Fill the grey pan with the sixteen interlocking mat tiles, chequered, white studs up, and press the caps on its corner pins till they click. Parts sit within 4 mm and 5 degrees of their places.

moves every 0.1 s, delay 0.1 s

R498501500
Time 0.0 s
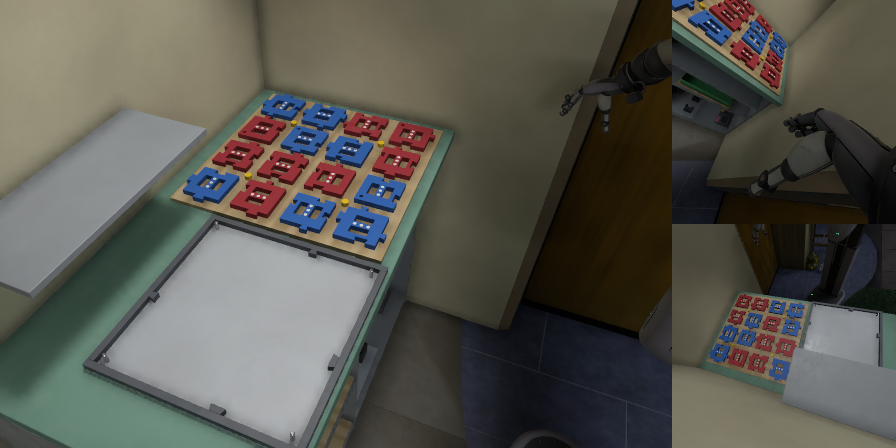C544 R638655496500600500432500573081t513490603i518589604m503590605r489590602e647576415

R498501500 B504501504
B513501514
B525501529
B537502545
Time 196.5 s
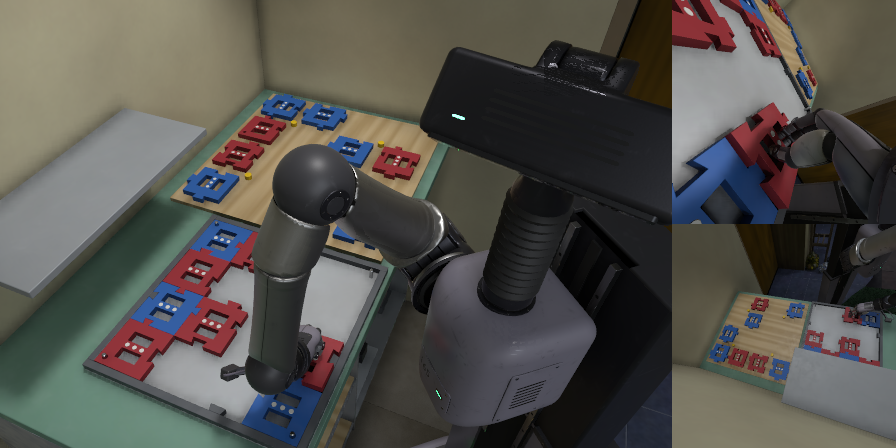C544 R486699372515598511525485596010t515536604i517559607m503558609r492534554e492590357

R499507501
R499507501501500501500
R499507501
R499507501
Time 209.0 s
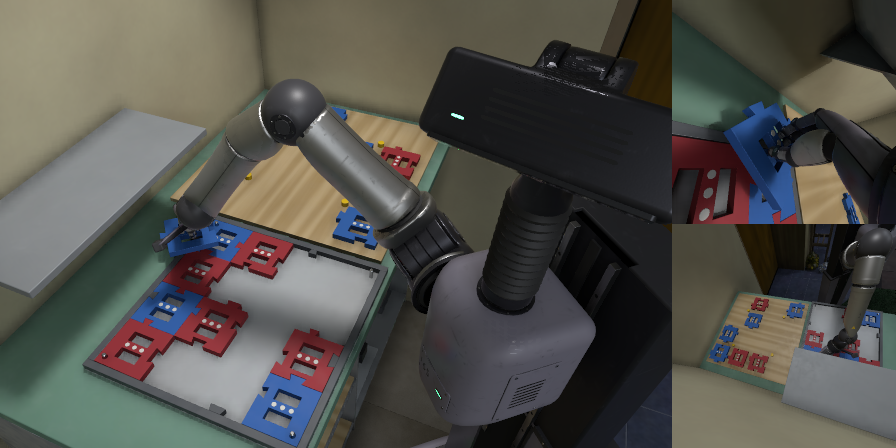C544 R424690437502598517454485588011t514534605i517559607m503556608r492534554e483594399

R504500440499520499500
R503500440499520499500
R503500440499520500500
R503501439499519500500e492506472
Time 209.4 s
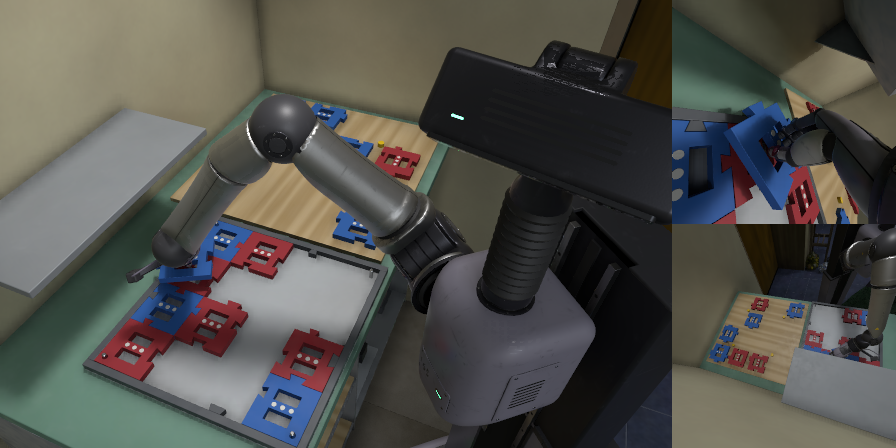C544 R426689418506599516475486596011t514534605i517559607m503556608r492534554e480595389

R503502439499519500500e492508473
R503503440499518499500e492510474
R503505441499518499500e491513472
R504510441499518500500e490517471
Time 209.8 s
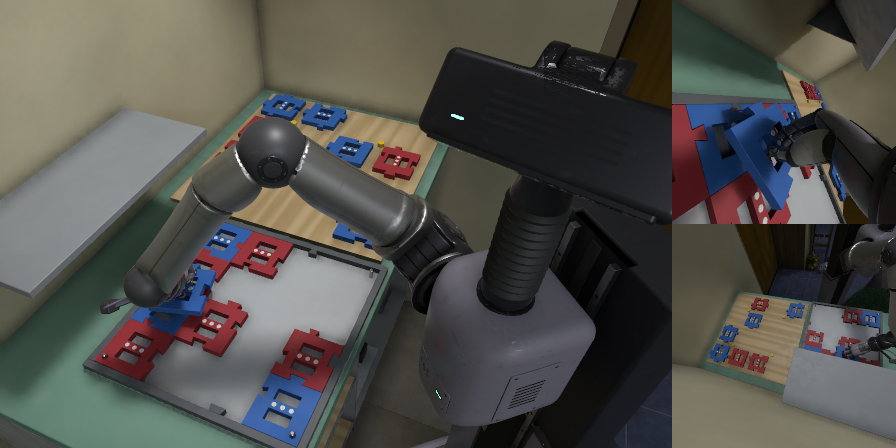C544 R427689398509599514496487599011t514534605i517559607m503556608r492534554e477598380

R504514441500518500500e490520470
R504515443500516500500e490521471
R503515448500514500500
R502514457499512500500
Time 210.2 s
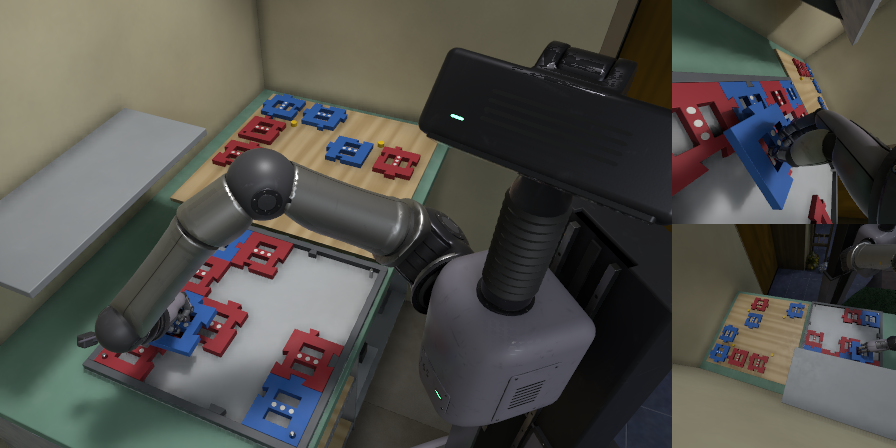C544 R429691379512599512516487598011t514534605i517559607m503556608r492534554e474605370

R501514468499509500500
R501513480499506500500
R500512490
R500511497
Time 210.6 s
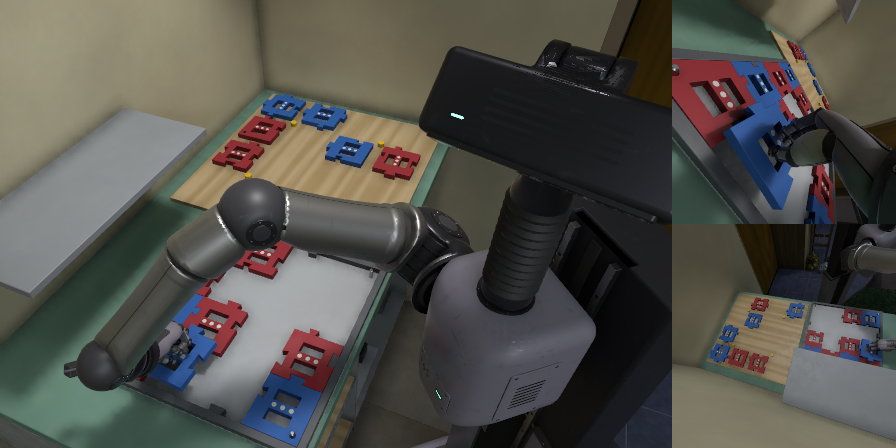C544 R430694369513599510525487596011t514534605i517559607m503556608r492534554e473609366

hold
R500508500
hold
hold
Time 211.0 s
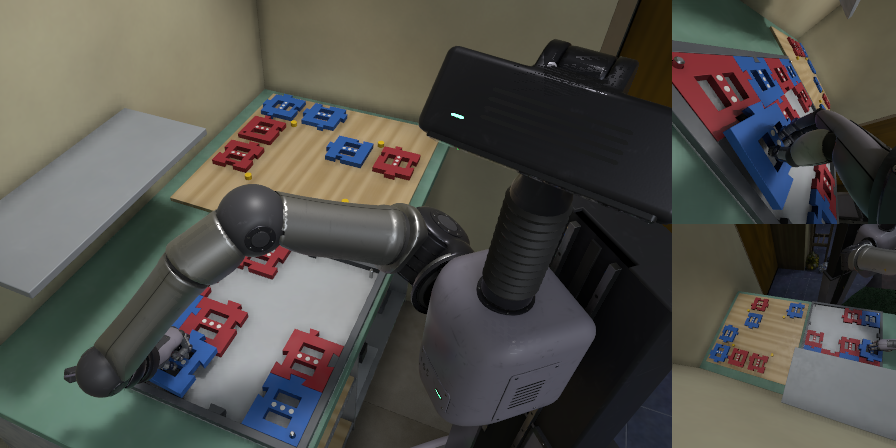C544 R430695368513599509526487596011t514534605i517559607m503556608r492534554e472610365

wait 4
R499506501
R499508502
hold
R500508501
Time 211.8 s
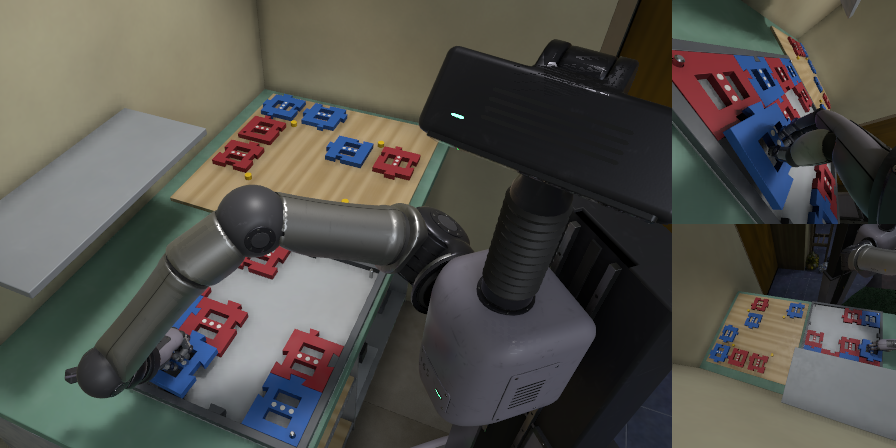C544 R430696368513599509526487596011t514534605i517559607m503556608r492534554e472610365

hold
hold
R499505500
hold
R499505500500499500500
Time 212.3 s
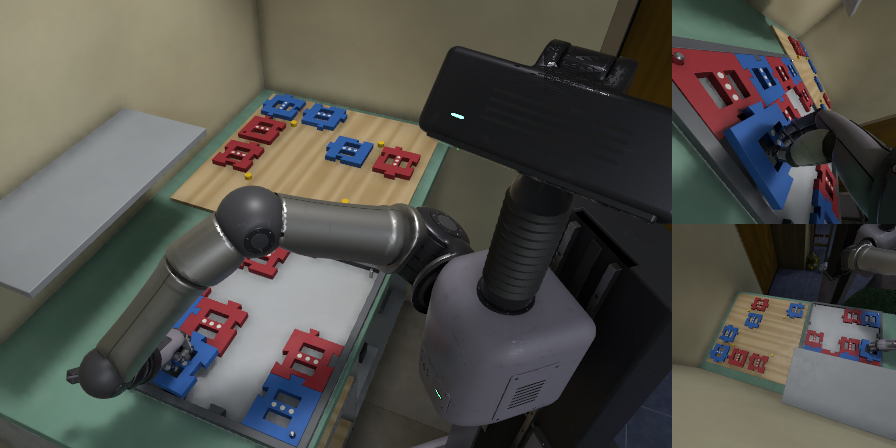C544 R430696368513599509526488596011t514534605i517559607m503556608r492534554e472611365

R501505500499497501500
R502505500499495502500
R503505500498494503500
R502505500498495502500
R501506500
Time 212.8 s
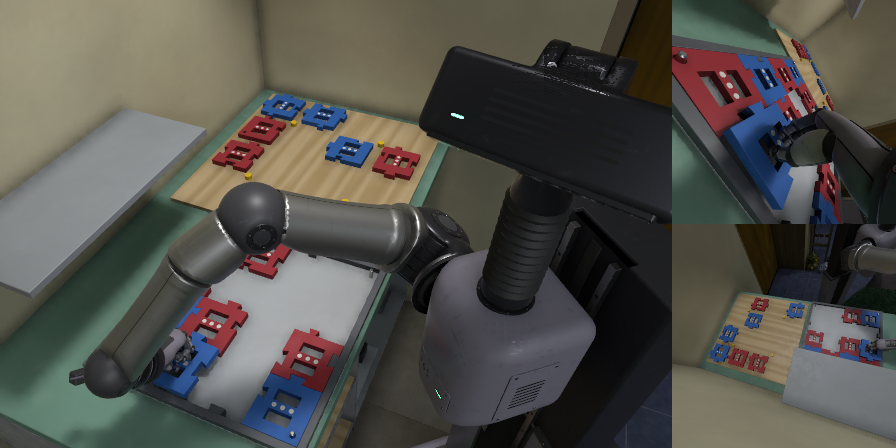C544 R431697368510599509521489597011t514534605i517559607m503556608r492534554e474608365

R500506500500498501500
hold
hold
R499505500500500500500
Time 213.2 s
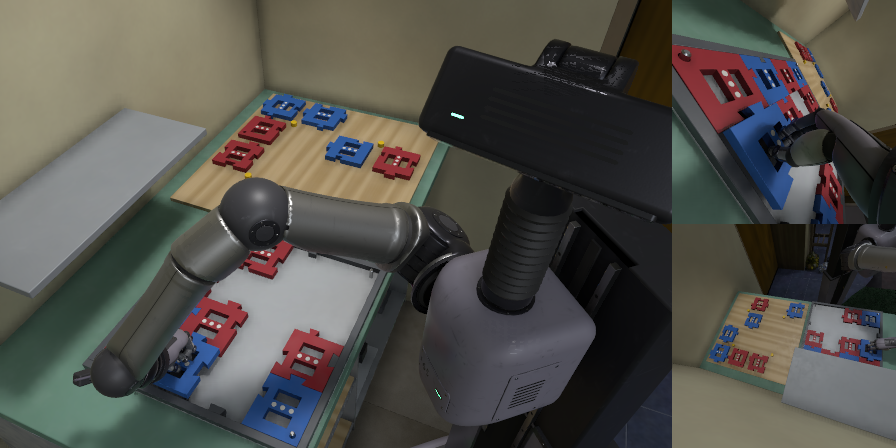C544 R431697368509599508519490598011t514534605i517559607m503556608r492534554e474607365

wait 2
R499505500
R499506499
R499507499
R499508499
R500508500
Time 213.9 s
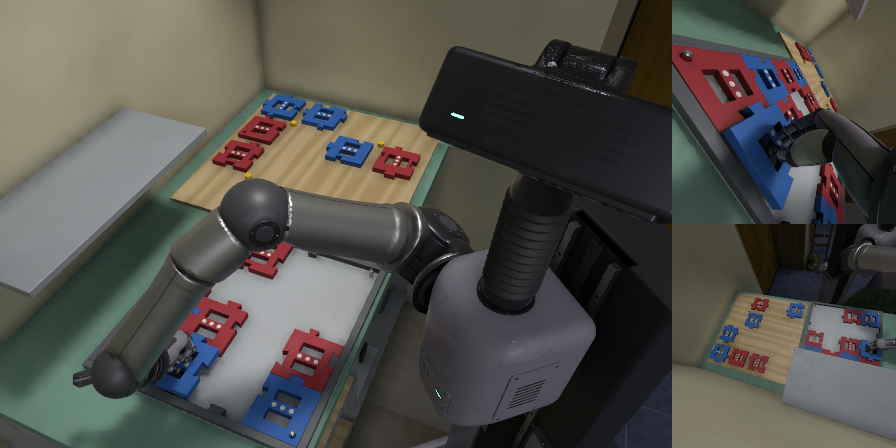C544 R431697368509599508519490598011t514534605i517559607m503556608r492534554e474608365

hold
hold
hold
R499505501
